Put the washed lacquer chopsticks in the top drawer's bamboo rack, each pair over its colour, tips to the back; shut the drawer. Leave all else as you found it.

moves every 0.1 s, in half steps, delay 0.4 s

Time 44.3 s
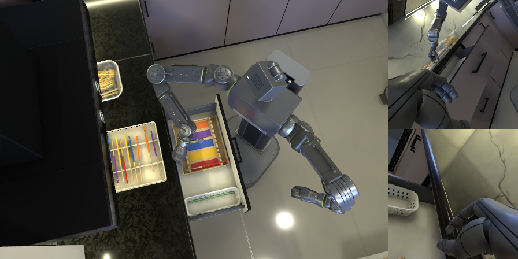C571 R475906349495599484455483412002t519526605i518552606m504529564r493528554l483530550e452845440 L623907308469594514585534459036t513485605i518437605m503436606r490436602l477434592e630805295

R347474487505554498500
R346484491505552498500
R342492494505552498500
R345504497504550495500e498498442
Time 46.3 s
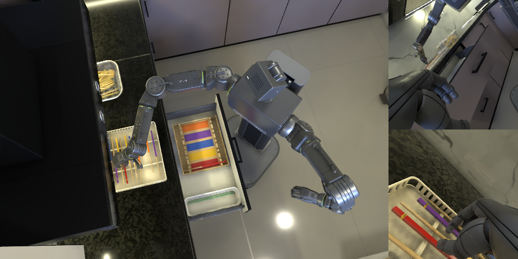C571 R404901344494600499403494478002t519526605i518552606m504529564r493528554l483530550e452842420 L623907308469594514585534459036t513485605i518437605m503436606r490436602l477434592e631805295

R502524510
R500524504
R500518500
R502512501
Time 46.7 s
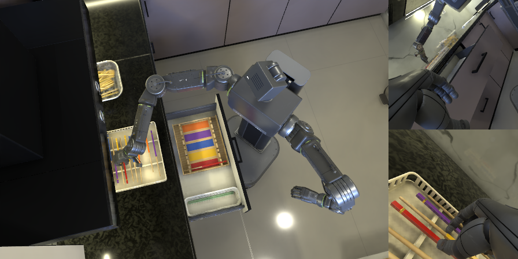C571 R406901346499600500402499479002t519526605i518552606m504529564r493528554l483530550e452841422 L623907308469594514585534459036t513485605i518437605m503436606r490436602l477434592e631805295

R500506500
R497504501
R496502500
R495498497
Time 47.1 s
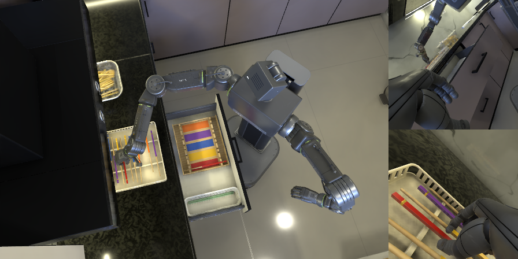C571 R406905347501600500402501479002t519526605i518552606m504529564r493528554l483530550e452843422 L623907308469594514585534459036t513485605i518437605m503436606r490436602l477434592e631805295

R495488497
R496478498e499488493
R502470501502500496500e500482496
R507470503503500495500
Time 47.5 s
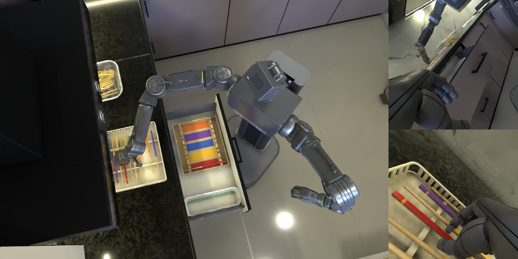C571 R405906347501600500402501479002t519526605i518552606m504529564r493528554l483530550e452843422 L623907308469594514585534459036t513485605i518437605m503436606r490436602l477434592e631805295

R506476505
R505486504500500496500
R503494503
hold
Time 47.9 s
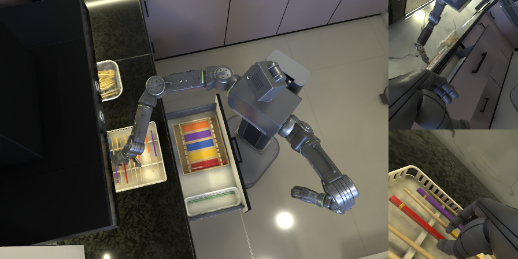C571 R405904347501600500402501479002t519526605i518552606m504529564r493528554l483530550e452842421 L623907308469594514585534459036t513485605i518437605m503436606r490436602l477434592e630805295

hold
R500512504500500504500
R498522504498500508500
R498528504
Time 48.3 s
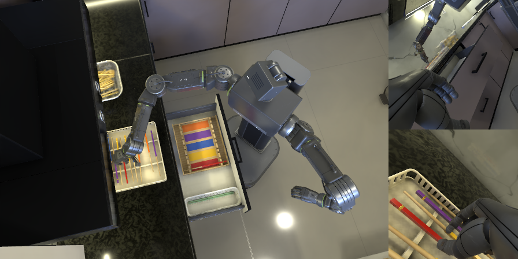C571 R406901347504600501402504479002t519526605i518552606m504529564r493528554l483530550e452841422 L623907308469594514585534459036t513485605i518437605m503436606r490436602l477434592e631805295

R498528504
R501522503
R503518503
hold
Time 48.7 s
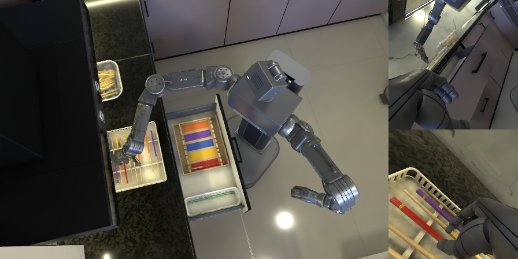C571 R406902347502600501402502479002t519526605i518552606m504529564r493528554l483530550e452841422 L623907308469594514585534459036t513485605i518437605m503436606r490436602l477434592e631805295

hold
hold
hold
Rt499506500i500494500
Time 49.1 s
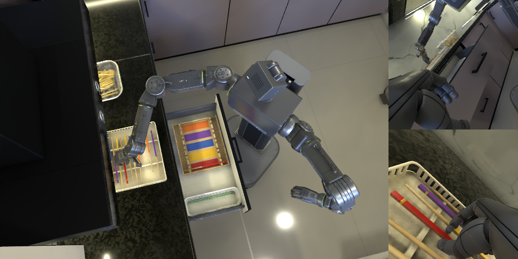C571 R405906347500600501402501479002t519526605i518552606m504529564r493528554l483530550e452843422 L623907308469594514585534459036t513485605i518437605m503436606r490436602l477434592e631805295

hold
hold
hold
Rt499504499i500496498
Rt498506498i500497498
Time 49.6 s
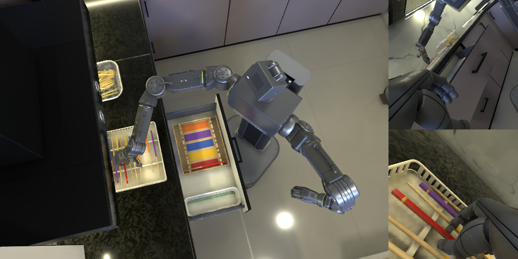C571 R405907347500600500402500479000t519528605i518551606m504529564r493528554l483530550e452843422 L623907308469594514585534459036t513485605i518437605m503436606r490436602l477434592e631805295

Rt498507497i500497498
Rt498507497i499495498
Rt499507497i499493497
Rt501506498i499490498
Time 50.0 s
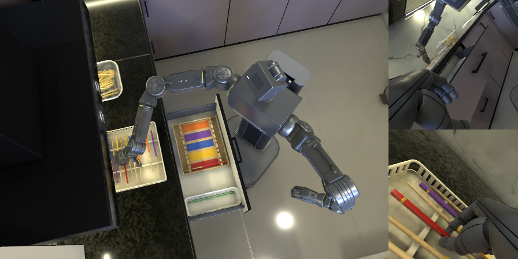C571 R405907347500600500402500479000t518531605i518548606m504529564r493528554l483530550e452843422 L623907308469594514585534459036t513485605i518437605m503436606r490436602l477434592e631805295

hold
hold
hold
R504486502
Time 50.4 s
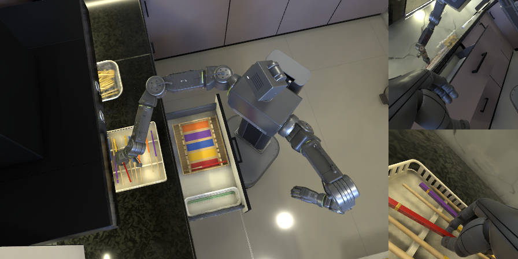C571 R405907347500600500402500479000t516533604i518549605m504529564r493528554l483530550e452843422 L623907308469594514585534459036t513485605i518437605m503436606r490436602l477434592e631805295

R507470499500498500500
R519450498500494500500
R537436495501488498500
R571432495501478498500e495466531
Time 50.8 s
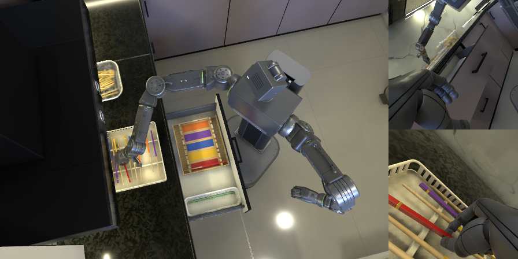C571 R405907347500600500402500479000t516532604i517547606m504529564r493528554l483530550e452843422 L623907308469594514585534459036t513485605i518437605m503436606r490436602l477434592e631805295

R604436495503466497500e498466539
R630454496503458497500e500472539
R645470496504452495500
R651488497504450495500
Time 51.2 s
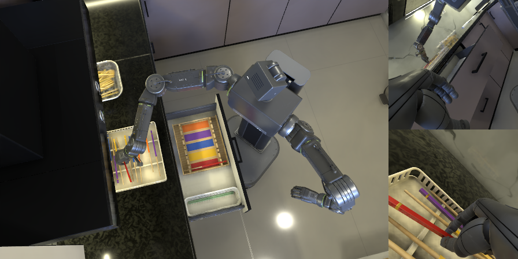C571 R408901347500600501403500477000t516532604i517547606m504529564r493528554l483530550e452841423 L623907308469594514585534459036t513485605i518437605m503436606r490436602l477434592e631805295

R652496499504448495500
R656502501506448496500
R657502504506450496500
R655502507508450497500e500494491
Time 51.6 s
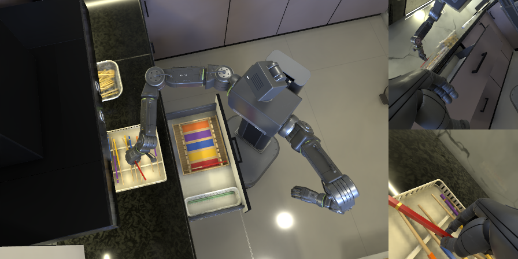C571 R425893346501600502409501458000t516532604i517547606m504529564r493528554l483530550e451836430 L623907308469594514585534459036t513485605i518437605m503436606r490436602l477434592e630805295

R652504510507450499500e499492482
R649508511506450501500
R651514512506452501500
R653520513504452502500e502504453
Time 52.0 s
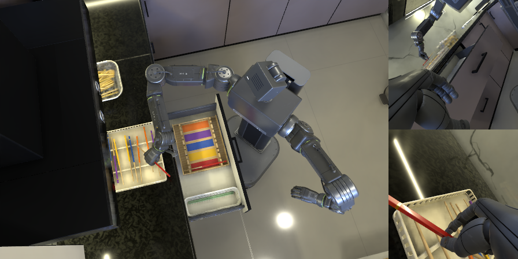C571 R448892346501600505424504435000t516532604i517547606m504529564r493528554l483530550e451836432 L623907308469594514585534459036t513485605i518437605m503436606r490436602l477434592e630805295

R653522513501454503500e506494434
R652532515498454504500e506498426
R649542516497452503500e509522423
R636560521493452501500e512550435
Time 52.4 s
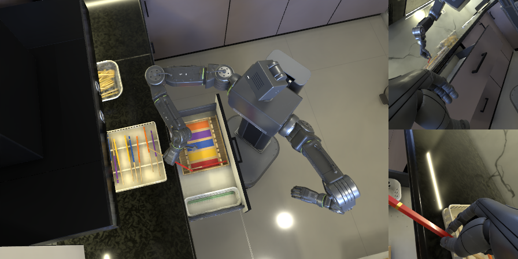C571 R471893347498600509444506418000t516532604i517547606m504529564r493528554l483530550e451836429 L623907308469594514585534459036t513485605i518437605m503436606r490436602l477434592e631805295

R619578524490450498500
R591594533486450496500
R566610539485450493500
R536626547484452491500e501580560
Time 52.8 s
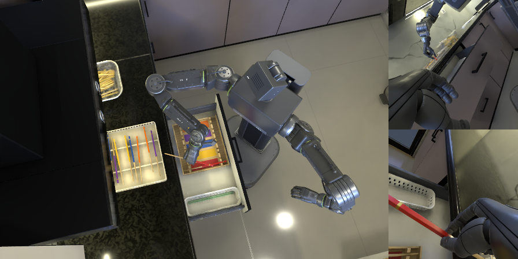C571 R494898348493599507466505406000t516532604i517547606m504529564r493528554l483530550e452836418 L623906308469594514585534459036t513485605i518437605m503436606r490436602l477434592e631804295

R514634551485456489500e503572576
R500638548487462490500e506566573
R496634542489468491500e512562560
R497622531493478492500
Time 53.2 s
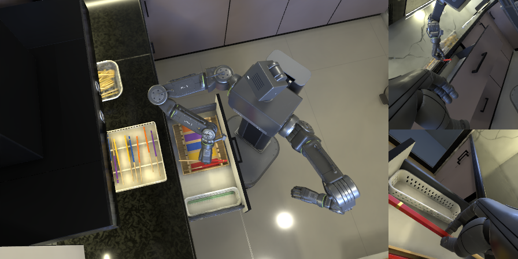C571 R510911352493600500492499400000t516532604i517547606m504529564r493528554l483530550e454848414 L623907307469594514585534459036t513485605i518437605m503436606r490436602l477434592e631805295

R498606523495486496500
R498584514
R498562508498496499500
R498536504
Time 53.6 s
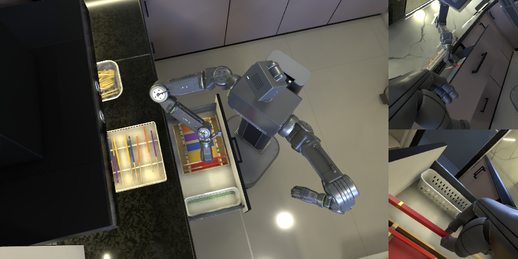C571 R512932358499600492513492401000t516532604i517547606m504529564r493528554l483530550e454859424 L623906308469594514585534459036t513485605i518437605m503436606r490436602l477434592e630805295

hold
hold
hold
hold
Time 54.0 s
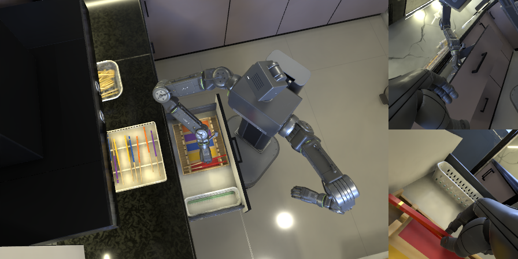C571 R512947360502599490519490402000t516532604i517547606m504529564r493528554l483530550e457867428 L623907308469594514585534459036t513485605i518437605m503436606r490436602l477434592e631805295

R498502504502506496500
R496506505503510493500
R496512505505514494500
R497516505503512495500
R500520504502508496500
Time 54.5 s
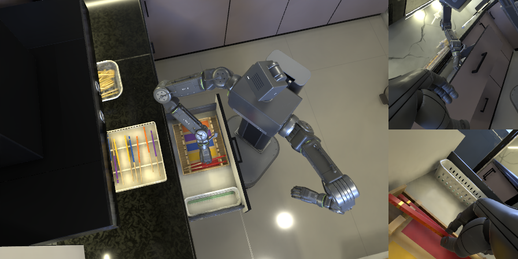C571 R512949360502599489520489403000t516532604i517547606m504529564r493528554l483530550e458868428 L623907308469594514585534459036t513485605i518437605m503436606r490436602l477434592e631805295

R501522503
R501520503
R500514504
hold
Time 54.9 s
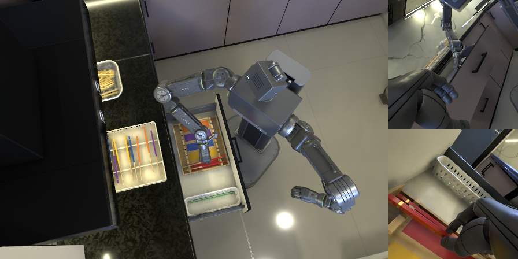C571 R511951361504600491514491401000t516532604i517547606m504529564r493528554l483530550e458870429 L623907308469594514585534459036t513485605i518437605m503436606r490436602l477434592e631805295

hold
hold
hold
Rt506494500i500504500
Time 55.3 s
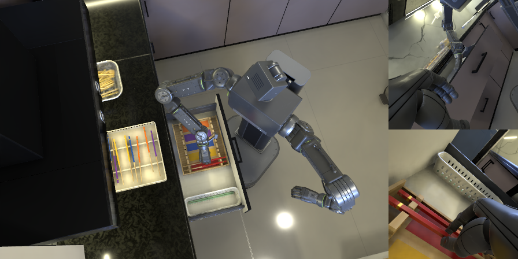C571 R511954361505600491512491401000t516532604i517547606m504529564r493528554l483530550e459872429 L623907308469594514585534459036t513485605i518437605m503436606r490436602l477434592e631805295

Rt509490499i500506500
Rt511489499i500507501
Rt503496500i500503501
Rt496502501i500500499
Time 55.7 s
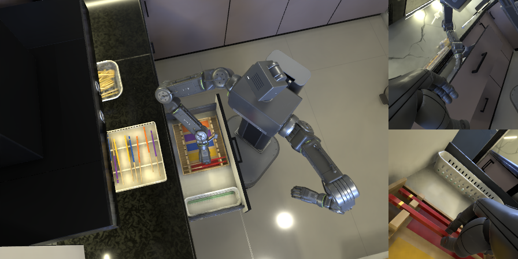C571 R511955361505600491512491401000t516532604i517547606m504529564r493528554l483530550e460872429 L623907308469594514585534459036t513485605i518437605m503436606r490436602l477434592e631805295

Rt493505501i500498499
Ri500499499
Rt497502500
hold
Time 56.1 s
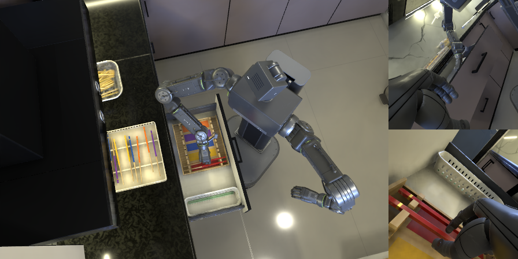C571 R511955361505600491512491401007t526522604i517554607m504529564r493528554l483530550e460872429 L623907308469594514585534459036t513485605i518437605m503436606r490436602l477434592e631805295

hold
R499488502
R496474500500502500500e489480495
R489452499500506500500
R479434497500510500500
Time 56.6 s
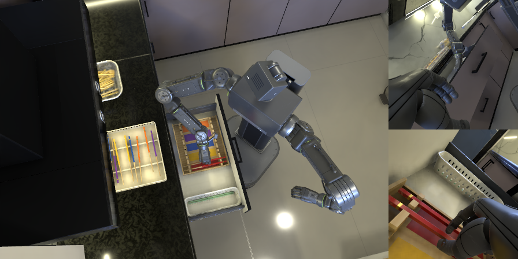C571 R511955361505600491512491401001t519526605i517552606m504529564r493528554l483530550e460872429 L623907308469594514585534459036t513485605i518437605m503436606r490436602l477434592e631805295

R463414494502518501500
R446400493502528501500
R426392493502536501500e477424536
R411388492502540501500
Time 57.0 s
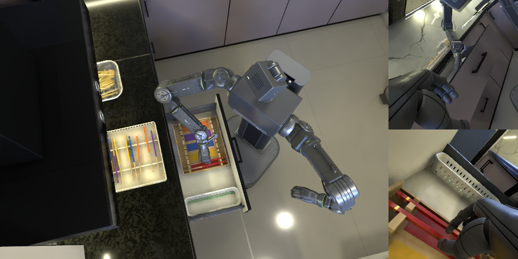C571 R511952361505600491511491401001t519527605i517552606m504529564r493528554l483530550e458870429 L623907308469594514585534459036t513485605i518437605m503436606r490436602l477434592e630805295

R405390492502544501500
R404394489501546503500
R404396489501546503500
R402398488502546501500
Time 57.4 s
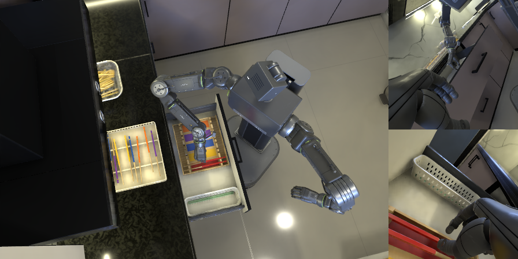C571 R503937360504600492498492400001t519527605i517552606m504529564r493528554l483530550e455861433 L623907308469594514585534459036t513485605i518437605m503436606r490436602l477434592e630805295

R396398487502546501500e498440528
R389400489502548501500
R381406491502550501500
R376414492502550501500
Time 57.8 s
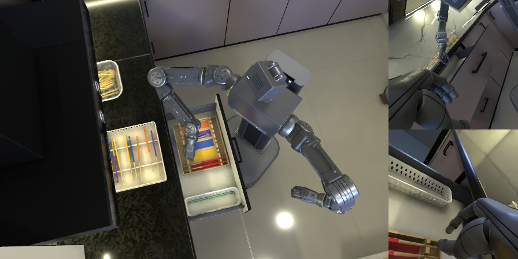C571 R489920358501600492474492404001t519527605i517552606m504529564r493528554l483530550e453849440 L623907308469594514585534459036t513485605i518437605m503436606r490436602l477434592e630805295

R370428491502550501500
R365442487503550499500
R361456482503550499500e496476476
R355470480504550500500
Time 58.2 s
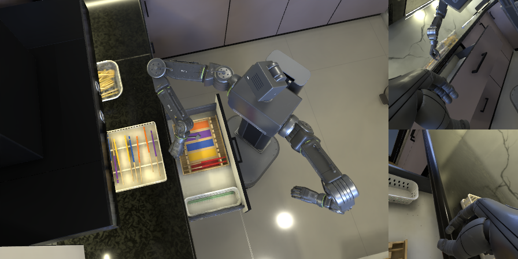C571 R472905356499600493451493413001t519527605i517552606m504529564r493528554l483530550e453841445 L623907308469594514585534459036t513485605i518437605m503436606r490436602l477434592e630805295

R352484483504550500500
R346494486504550500500
R347502487503548499500
R349506488503548499500
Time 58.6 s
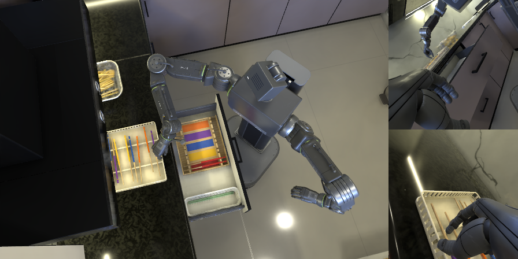C571 R451895354498600495429495430001t519527605i517552606m504529564r493528554l483530550e453837446 L623907308469594514585534459036t513485605i518437605m503436606r490436602l477434592e630805295

R358510488503544499500e496502423
R372514487504542500500
R392522490504536500500
R415530494502530501500
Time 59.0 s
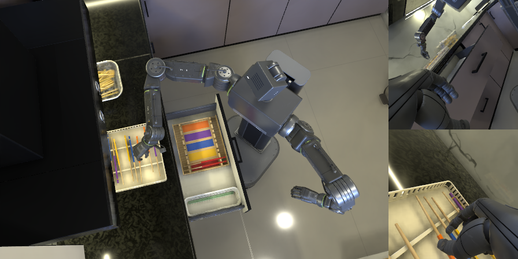C571 R428893351499600498413498451001t519527605i517552606m504529564r493528554l483530550e452835438 L623907308469594514585534459036t513485605i518437605m503436606r490436602l477434592e631805295

R442534497502520501500
R463534499
hold
hold
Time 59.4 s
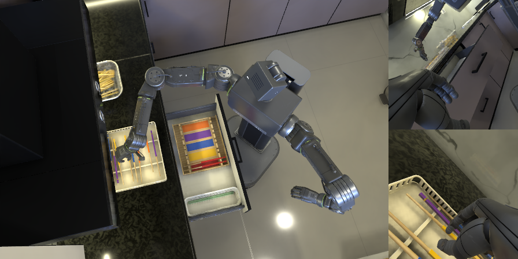C571 R407895349501600500404501472001t519527605i517552606m504529564r493528554l483530550e451836427 L623907308469594514585534459036t513485605i518437605m503436606r490436602l477434592e631805295

hold
hold
hold
R499500506499502502500
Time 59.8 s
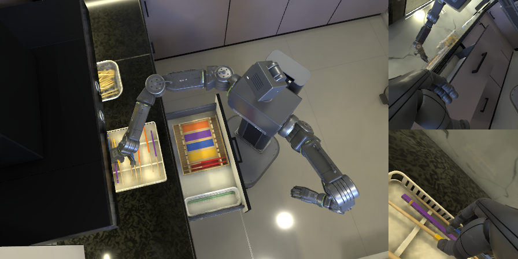C571 R400900348501600501402501480001t519527605i517552606m504529564r493528554l483530550e452838420 L623907308469594514585534459036t513485605i518437605m503436606r490436602l477434592e631805295

R498502508
R498510508
R500520504
R501524503
R502522501
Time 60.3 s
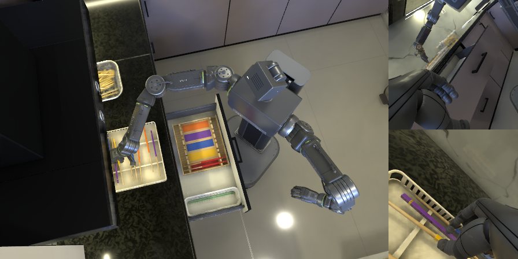C571 R399900348500600501402501480001t519527605i517552606m504529564r493528554l483530550e452839420 L623907308469594514585534459036t513485605i518437605m503436606r490436602l477434592e631805295

R501516503
R503512503
R511508505
R523506508
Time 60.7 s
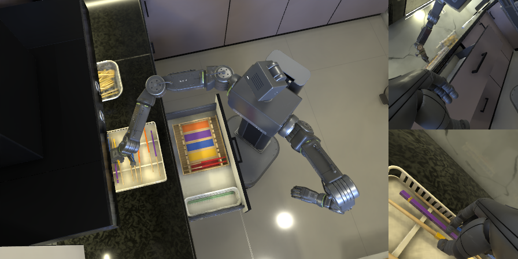C571 R399903349500600501402500481001t519527605i517552606m504529564r493528554l483530550e452840420 L623907308469594514585534459036t513485605i518437605m503436606r490436602l477434592e631805295

R529502509
R529498509
R523488506
R515480505499500502500
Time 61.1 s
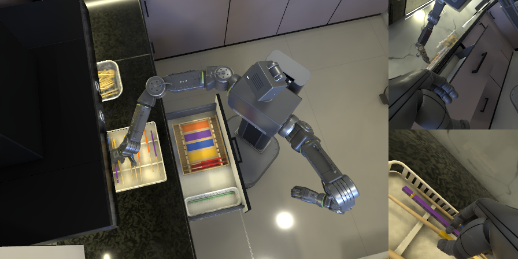C571 R399905349500600501402500481001t519527605i517552606m504529564r493528554l483530550e452841420 L623907308469594514585534459036t513485605i518437605m503436606r490436602l477434592e631805295

R495478502497500512500e498488504
R475480497495500526500
R459486494492500536500
R452488494492500541500
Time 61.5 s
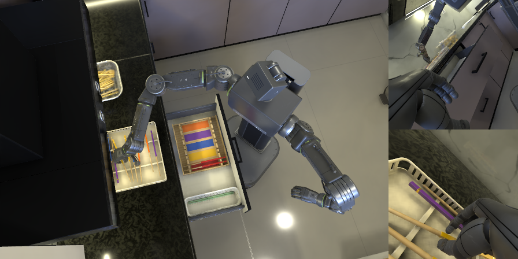C571 R404905350500600501402500481001t519527605i517552606m504529564r493528554l483530550e452841423 L623907308469594514585534459036t513485605i518437605m503436606r490436602l477434592e631805295

R465502495493500530500
R481514498
R494522499
R497522501
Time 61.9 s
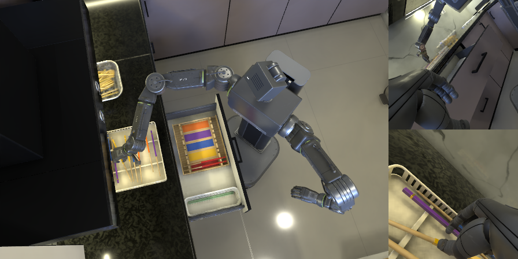C571 R401902350489599499402489482001t519527605i517552606m504529564r493528554l483530550e452839424 L623907308469594514585534459036t513485605i518437605m503436606r490436602l477434592e630805295

R499516502499500502500
R501512503
R507508503
R515504505i500501499
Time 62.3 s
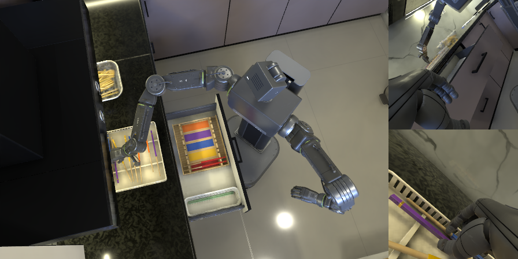C571 R396904349477597496404477482001t519527605i517552606m504529564r493528554l483530550e452841423 L623907308469594514585534459036t513485605i518437605m503436606r490436602l477434592e630805295

R519504507
R518500504i501498498
R514486504i501497499
R507472503502500496500i500495500
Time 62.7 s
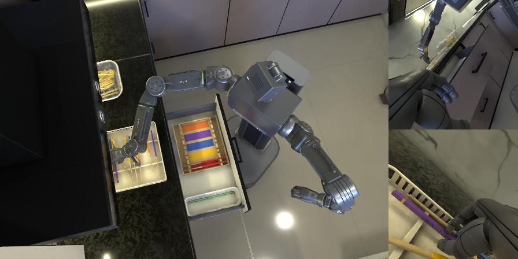C571 R396906349476597496405476482001t519527605i517553606m504529564r493528554l483530550e452843422 L623907308469594514585534459036t513485605i518437605m503436606r490436602l477434592e630805295

R501466503503500484500i500495500
R495468502506500472500i499500501e501474489
R496478500505500474500i500503501
hold
